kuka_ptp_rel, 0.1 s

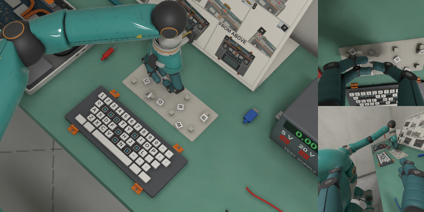R joints 2 79 43 118 -16 70 -140, 347 -253 204, 3 99 -10, 95 -6 -31, 126, tips 0 -75 146, 12 74 147, -12 74 147. L joints 105 56 -56 83 -93 103 -52, 591 184 28, 0 0 -100, -20 -98 0, 5, tips 0 13 129, 12 -14 131, -12 -6 128. Torso joints 355. Base. Camera 72 -194 1083, 39 28 -88, 66 -75 5

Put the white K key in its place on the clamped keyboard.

L: GRIP(0.0)
